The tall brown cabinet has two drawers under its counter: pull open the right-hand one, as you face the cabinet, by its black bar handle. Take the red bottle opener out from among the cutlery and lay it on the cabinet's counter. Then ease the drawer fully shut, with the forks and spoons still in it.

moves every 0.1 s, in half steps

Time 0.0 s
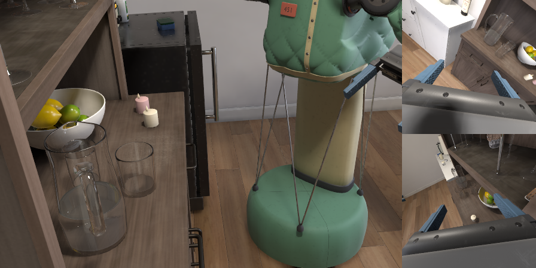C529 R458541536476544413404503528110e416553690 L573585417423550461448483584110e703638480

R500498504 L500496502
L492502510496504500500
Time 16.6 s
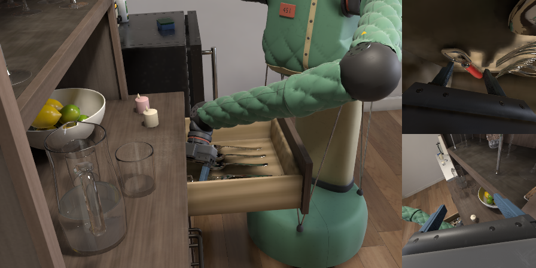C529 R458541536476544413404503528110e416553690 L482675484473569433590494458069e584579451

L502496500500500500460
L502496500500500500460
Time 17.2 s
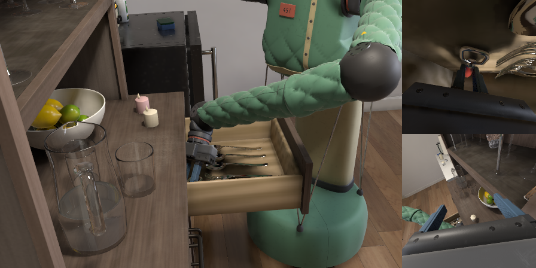C529 R458541536476544413404503528110e416553690 L482675485473569433591494458017e584579451

hold
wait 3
L502494502502502514500
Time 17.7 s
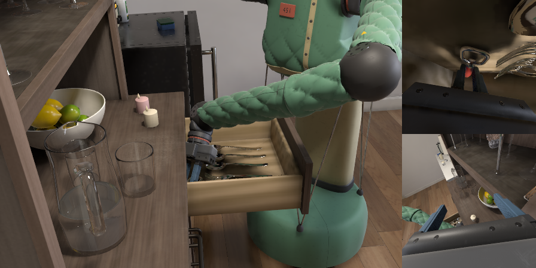C529 R458541536476544413404503528110e416553690 L482675485473569433591494458017e584579451

L502490504504504528500
L504488504506506534500
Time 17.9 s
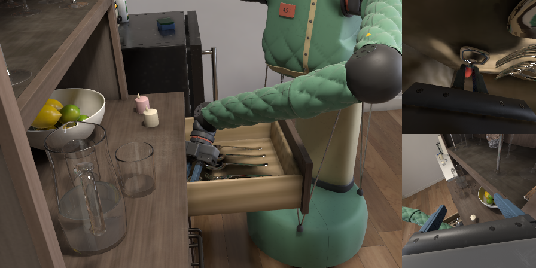C529 R458541536476544413404503528110e416553690 L482674485466567434590504457017e588580450

L502486506504506536500
L504478506502502534500
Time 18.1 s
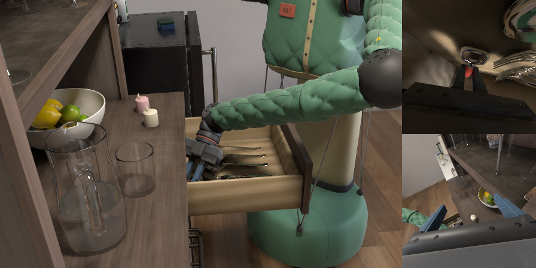C529 R458541536476544413404503528110e416553690 L482673485455563437588517455017e594583448

L504470506500500530500e496462498
L518464506500502520500e480416500
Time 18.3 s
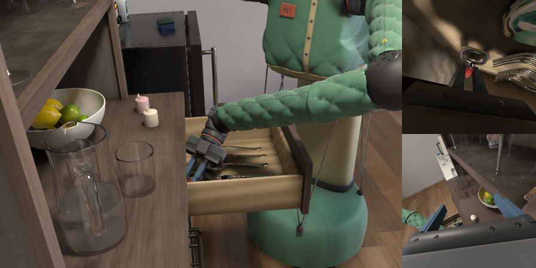C529 R458541536476544413404503528110e416552690 L482670486448558437585527455016e594579447

L538454506504504508500e514426492
R504498502e500504492 L554452505502508496500e540448487
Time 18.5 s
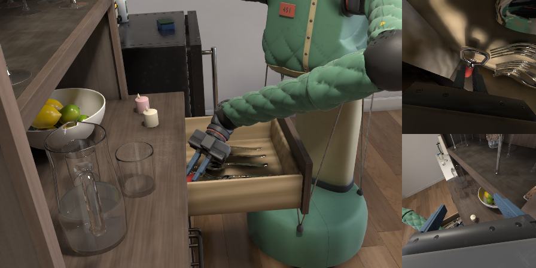C529 R458541536476544413404503528110e416552690 L486666487445557438583531454017e596570446

L556446503496510488500e534444492
R504496500 L554442503490510482500
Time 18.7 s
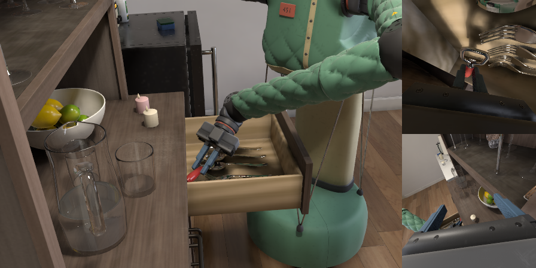C529 R458541536476544413404503528110e416552690 L492660487445558440583527450017e601564445

R502496500 L548432503484514480500
L544424501486520480500
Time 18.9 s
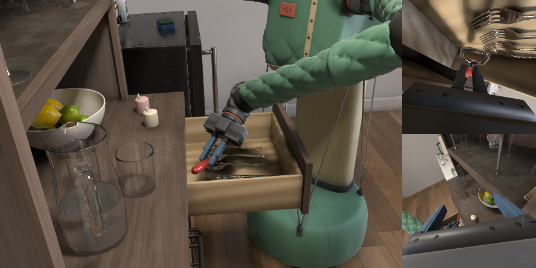C529 R458541536476544413404503528110e416552690 L498653487446558439581518445017e604556445

L540414501492528484500
L524406498494532488500
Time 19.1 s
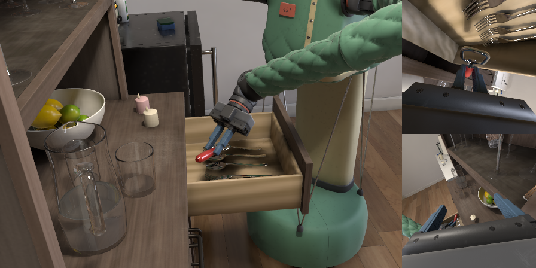C529 R458541536476544413404503528110e416552691 L502644488443560443576511436017e611546444

L504402488494534488500e584438499
L472416478496534486500e560450503
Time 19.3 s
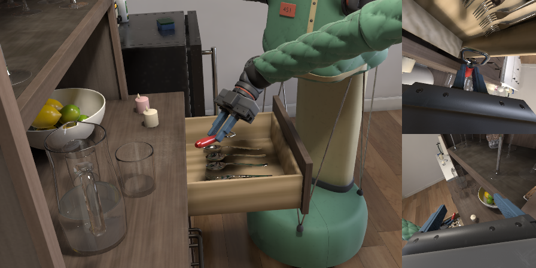C529 R458541537476544413404503528110e416552691 L502634487439561449568506427016e620538444

L440434473496534486500e524468506
L416456473496534488500e492484504
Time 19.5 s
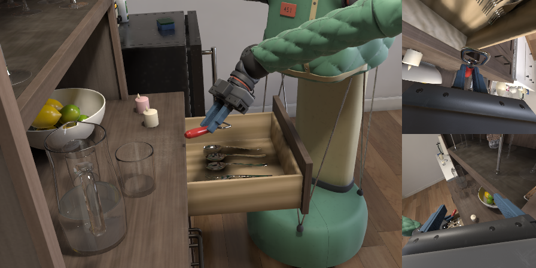C529 R458541536476544413404503528110e416552691 L496626484437564456558501418016e623534445

L408476477496534490500e462484508
L404484477496530490500
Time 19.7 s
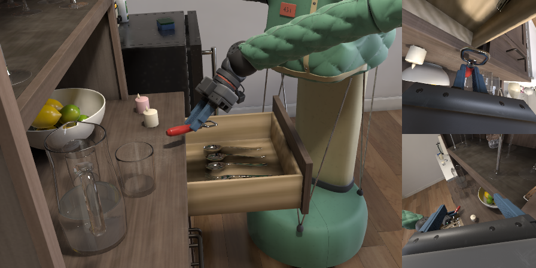C529 R458541536476544413404503528110e416552691 L485624481434566464547498412016e620531446

L402488477496526492500
L408492477498518494500
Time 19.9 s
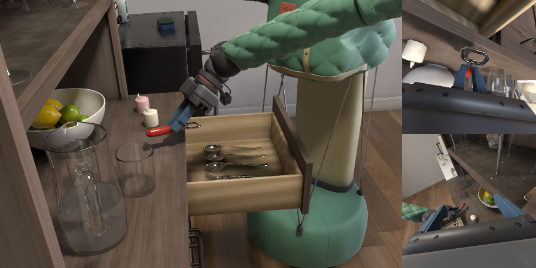C529 R458541536476544413404503528110e416552691 L474623479433568469537495407016e613528448

L422496477
R506496500 L438506481e436508513
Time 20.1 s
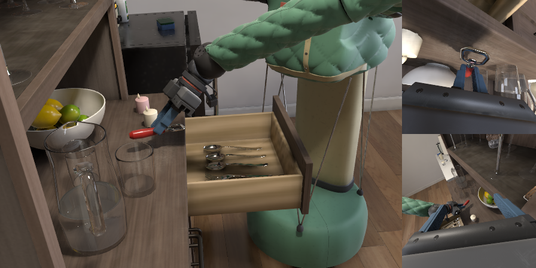C529 R458541536476544413404503528110e416552690 L465623476434569471534494406016e606527450

L458524487e448522507
L478532494
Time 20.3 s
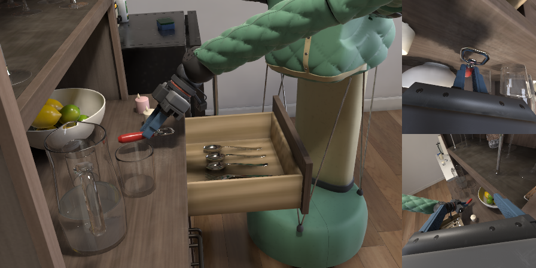C529 R458541536476544413404503528110e416552690 L459625475434569471534494406016e601528451

L492530496
L500522500
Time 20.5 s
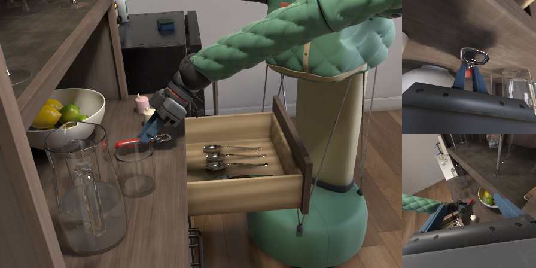C529 R458541536476544413404503528110e416552690 L458629474433569471534494406016e599531451

L502516502
L502506502
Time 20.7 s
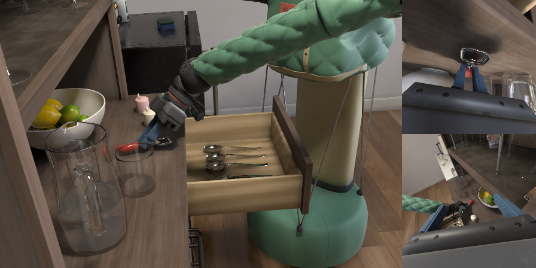C529 R458541536476544413404503528110e416552690 L458631474433569471534494406016e599533450

L502500500
hold
hold
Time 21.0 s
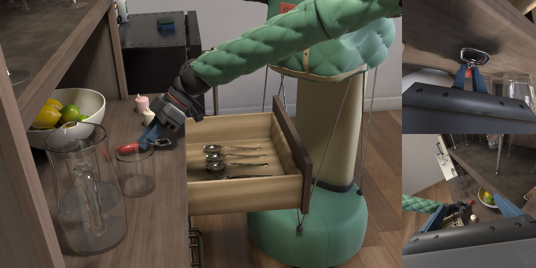C529 R458541536476544413404503528110e416552690 L457632474433569471534494406016e598533450

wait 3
L504496500
hold
hold
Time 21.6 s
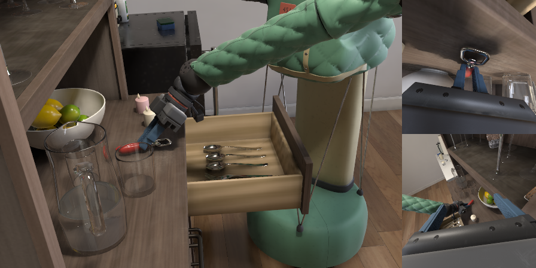C529 R458541536476544413404503528110e416552690 L458632474433569471534494406016e599533450

hold
L504494500500500500519
L504492502
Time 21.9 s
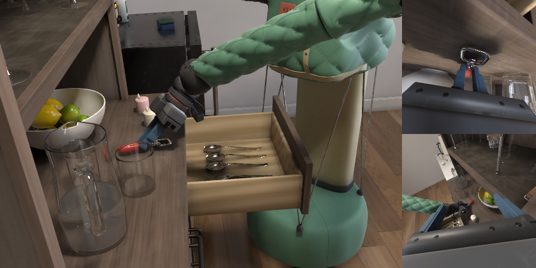C529 R458541536476544413404503528110e416552690 L458631474433569471534494406022e599533450

L512486506
L522478510
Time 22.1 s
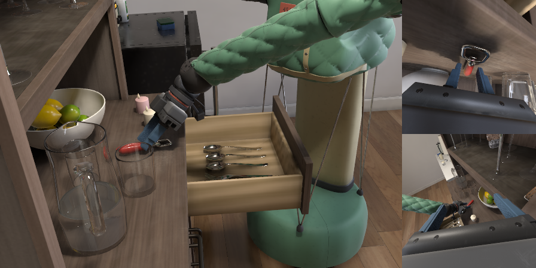C529 R458541536476544413404503528110e416552690 L459630475433569471534494406035e600532450

L540466513
L556460519502498500500e538476498
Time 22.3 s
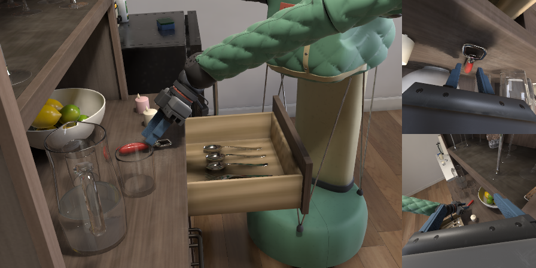C529 R458541536476544413404503528110e416552690 L462627476433569471534494406035e603530450

L580468521510494498500e558478493
L600482519520488498500e576488489
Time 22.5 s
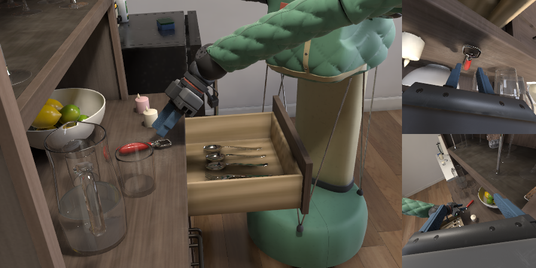C529 R458541536476544413404503528110e416552690 L470624478434570472536497407035e610527449

L610494517528482496500
L610500517532478494500
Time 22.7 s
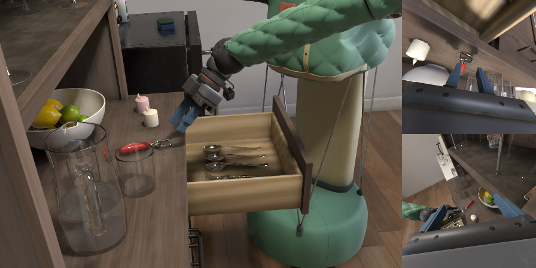C529 R458541536476544413404503528110e416552690 L482623480437573475542505410035e621526448

L612504517534476494500
L610506517534478494500e592510495
